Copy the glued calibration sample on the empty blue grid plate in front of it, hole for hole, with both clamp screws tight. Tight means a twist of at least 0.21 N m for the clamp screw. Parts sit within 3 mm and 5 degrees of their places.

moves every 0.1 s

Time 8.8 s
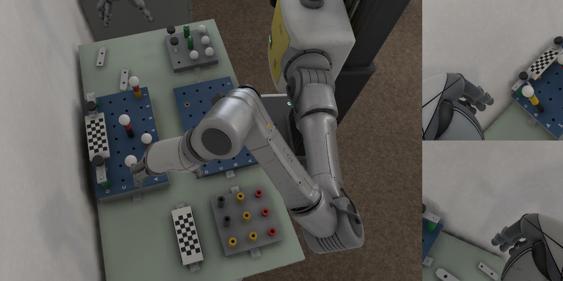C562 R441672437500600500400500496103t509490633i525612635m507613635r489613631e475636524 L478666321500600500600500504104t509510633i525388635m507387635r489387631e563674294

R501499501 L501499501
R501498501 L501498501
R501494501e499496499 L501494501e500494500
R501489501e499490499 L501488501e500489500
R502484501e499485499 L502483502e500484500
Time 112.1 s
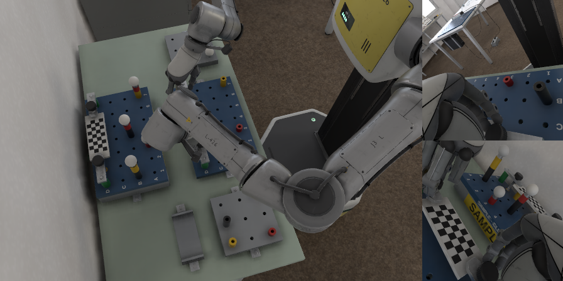C562 R480713406500600502436501423028t515530634i527573636m507576636r489546561e511673511 L492712362500600499453499412028t515472633i526427636m506428635r489454560e546645297

R501498500499441500500t499494500i499506500r500499506 L501499500501440501500m501494500r500501506
R501497499498445500500i498505500m500501500r500498507e479443504 L501499500501444501500t499503501r500501506
R500497499499449499500t500498500i499501500m500499500r500499506 L502499500502449501500i499499500r500501506
R498497500499452499500r500499504 L502499501502451501500r500501505e530510480
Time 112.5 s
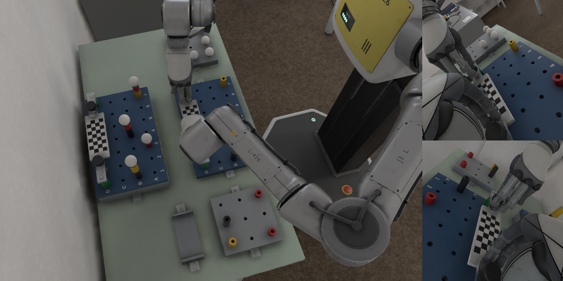C562 R480713406499600501510501401037t514525634i526578635m506578635r489544569e503650514 L492713361501600498531498405038t514476634i526422635m507422635r489456568e560643283

R499497499499451499500i500499500 L502499503502451502500r500501504e533543489
R501497498499449499500i500499500r500500501 L502498503502450502500e533570502
R502497498500445499500r500500501 L502499501501446502500
R502497498500442499500i500498500m500498500 L501499501500442502500t501497500i500501500m500502500
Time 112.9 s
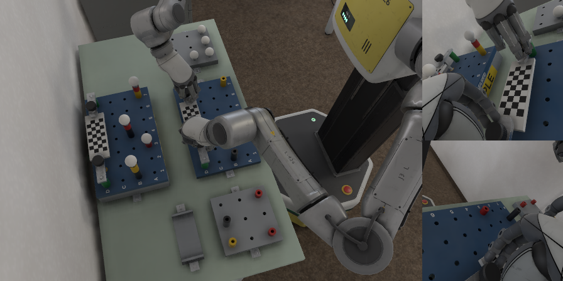C562 R480713406499600500577501436037t514524634i526577635m506578635r489544571e496646500 L492713361502600500589499454038t514476634i525422635m507422635r489456571e573665283

R502498498501440499500t501503501i500495500m500495500 L500498502500440502500t501494500i500504500m500505500
R501499498501441500500i500495500 L500498502500441502500t501494500i500504500m500505500
R501499498501449500500t501504500i500495500m500495500e494496447 L500498502499449501500t501495500i500504500m500505500
R502498499501460500500t501505500i500495500m500495500 L501498502499461501500t501495500i500504500m500505500
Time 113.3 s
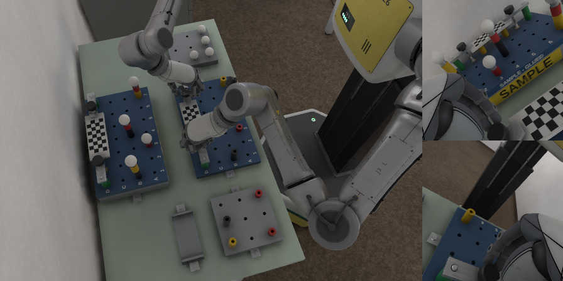C562 R480713405500600499600500509027t515528634i526572636m506572635r489544571e492646477 L492712361500600501595499531027t515471635i525427635m507429635r489456571e569684298

R502498499501477500500t501505500i500497500m500495500 L501498503499478501500t500500499i500504500m500505500
Rt501504500i500500499m500495500 Lt500500499i500504500m500505500
R501499500t500501500i499497500m500499500 L500499502i500499500m500505500
Rt501507498i499494499m500497499r500500499 L501499501499500500500t501491499i500502500m500502499r500500499
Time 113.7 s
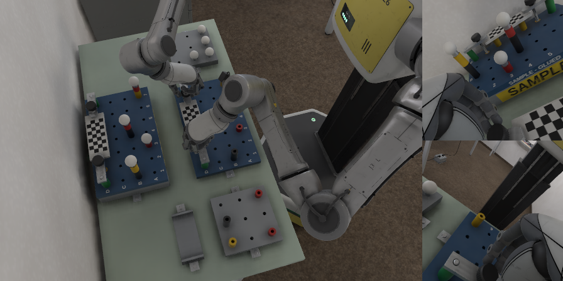C562 R480712405500600499597500522024t515530635i526571636m506569636r489544571e492646472 L492712361500600501590500543025t515472634i525429635m507433636r489456571e566687303

Rt501514496i499490498m500494497r500500497 Lt502485497i499505499m500504498r500500497
R501499500500502501500t502518494i499489496m500492496 L501499501500502500500t501486497m500504497
R501499500500515500500t501518495i498490497r500500497 L500499501500515500500t501487497i499505498m500506497r500500497
R501499501500530500500t501518495i498489497m500492497r500500497 L500499501500530500500t501487496r500500497
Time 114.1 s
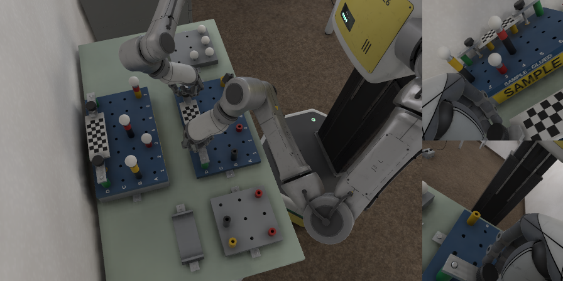C562 R480712405500600500600500507021t515531634i526570636m507568635r489544567e492646474 L492713362500600500596500528023t515470634i525430635m507432635r489456567e567686301

R501499501500544500500t501518495r500500497e503502536 L500499501500544500500t501486497r500500497e517471462
R501499501499554500500t501518495r500500497 L501499501501555500500t501484496i500506499r500500497
R501499501499559500500t502518495i498490497r500501497 L501499501501559500500t501483495i499506498m499507497r500499497
R501499501499559500500t502519494r500501497e513499555 L501499501502559500500t501482495i499507498m499508497r500499497
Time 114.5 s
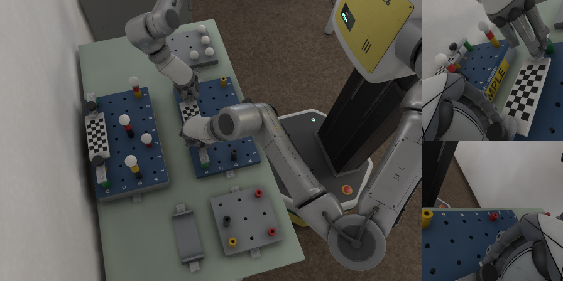C562 R480712405499600502574502433021t515530634i527569636m507567635r489544563e495647493 L492713362501600498587498451022t515469634i525430635m506432635r489456563e572670285

R501500502498557500500t502519495r500501497 L501499501502557500500t501483495r500499497
R501500502498554501500t502519495r500501498 L501499500502553500500t501483495i499508498r500499498e478448494
R502500501498551500500t502519495e517514533 L501499500501551500500t501483495
R503500500498549500500t502519494r500502499e524548524 L501499500501550500500t501484496r500499499
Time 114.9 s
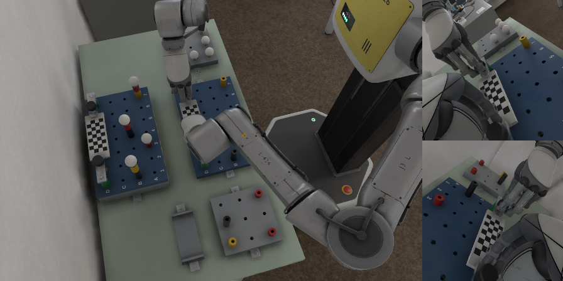C562 R480712405500600501513501401021t515530634i526569636m507567635r489546561e501647511 L492713362499600499535499406022t516468634i525429635m506432635r489454561e565650282

R503499500498550501500t502519494e531573512 L501499500501551499500t501484496
R503500499499555501500t502519495 L502499500501555499500t500484496
R503500499499559501500t502519494 L502499500500559499500t500484496
R503499498500561501500t502519495 L502499500500560499500t500484495
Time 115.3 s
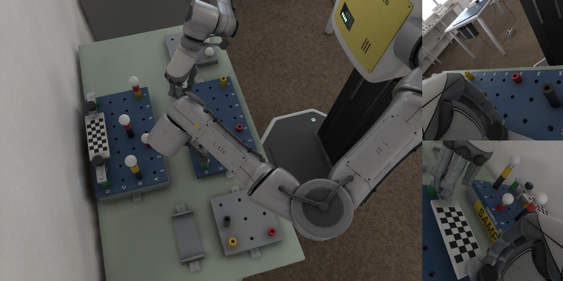C562 R480712406501600500438500422021t515530634i526569636m507567635r489547560e512674512 L491713362499600501456500410022t515468634i525429635m506431635r489454560e550648294

R502499498500557501500t501511497i499494498m500496498 L502499500499556499500t500490498i499505499m500505498e461492545
R502499498500548502500t500502500i500499500m500499500 L502499500499548499500t500498500i500501500m500501500
R503499498501528502500t500500499i500501500m500501500 L502499499498529499500t500500499i500499500m500499500
R503499497501497501500t500500499 L502499499499498499500t500500499i500499500m500499500
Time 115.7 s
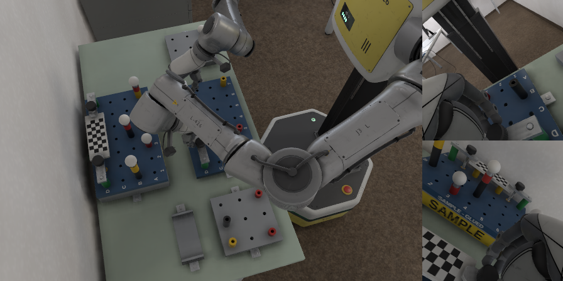C562 R480712405500600499403499476024t515528634i527569636m507569635r489547560e515687497 L492712362500600501410500456025t515470634i525429635m506430636r489454560e538646308

R502499498501470500500i500501500m500501500 L502499499499470500500i500499500m500499500e512500482
R501499500501452500500t500499500i500502500 L502499499499452500500t500501500i500498500m500499500
R501499500501443501500t499497500i500505500m500503499 L502499499500443500500t499503500i500496500m500496499
R501499501500441500500t499494500i500507500m500508499r500498504 L501499499501440500500t499506500i500494500m500493499r500502504e538500459
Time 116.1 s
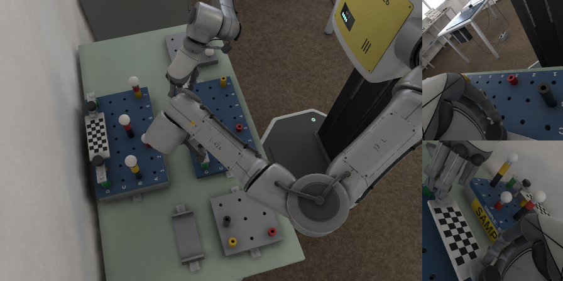C562 R480713405500600501434501425028t515527634i526572635m507571635r489547560e512676510 L492713362500600499451499413029t515472634i525426635m506428635r489454560e548647296

R501498501499441500500t499496500i499506500m500507500r500499505 L501499499501441501500i500496500m501494500r500501506
R499498501498445499500t500499500r500499506 L501499499501445501500t500502500i500499500m501497500r500501506
R499498501499449499500t500501500r500499506e479462487 L502499500501448501500r500501506
R499497501499451499500 L502500502502450501500r500501505e533530485
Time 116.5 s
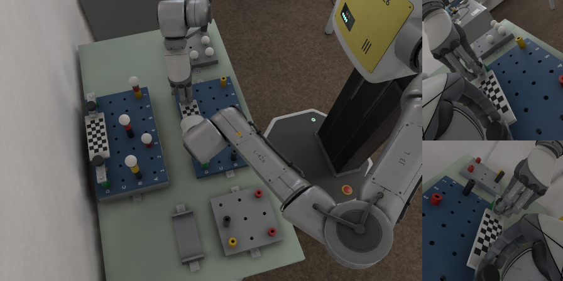C562 R480713405499600501519501402037t514523634i525578635m507577635r489545568e504656512 L492713361501600498539498408037t514476634i525423635m507422635r489456569e562644282

R501498500500450499500t500501500r500498504 L503499503502451502500e536567498
R501498499500448499500 L502499501501448502500e530574510
R501498499500443499500 L501499500500442502500
R501498500501440499500t500503500i500496500m500497500 L500499501500440502500t500497500i500504500m500503500
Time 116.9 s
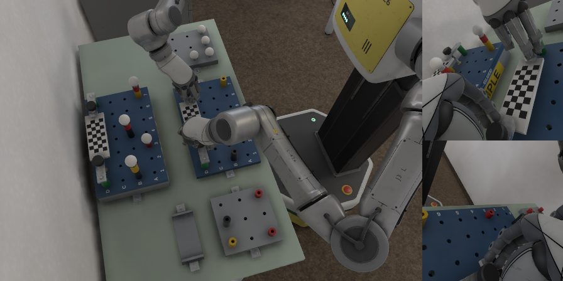C562 R480713405499600499583500445037t514524634i525577635m507577635r489543571e497652496 L492713361501600500593499464037t514476634i525423635m507422635r489456571e573670285

R501498500501440500500t501504500i500495500m500496500 L500499502500440502500t501496500i500505500m500504500
R501498500501445500500t501504500i500495500m500495500 L501498502500445501500t501496500i500505500m500504500
R502498500502454500500t501504500i500495500m500496500e494491453 L501498502499454501500t501496500i500505500m500504500
R502499500502469500500i500495500m500496500e496488468 L501499502498469501500i500505500m500504500
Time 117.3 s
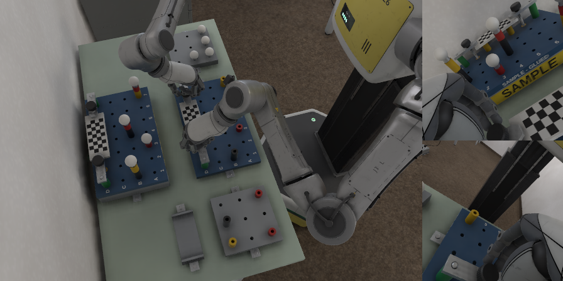C562 R480713405500600499599500515026t515529634i526571636m507571635r489543571e493650476 L492713362500600502593500536027t515472634i526430636m507428635r489456571e569687301

R501499500501485500500t501503500i500499500m500495500 L501499501498485500500t500501500i500506500m500504500
Rt500499500m500495500 L501499501i500501500m500504501
Rt500501500i500497499m500500499 Li500500499m500504500
Rt500507498i499493498m500498498r500500499 Lt500499500i499503499m500501500
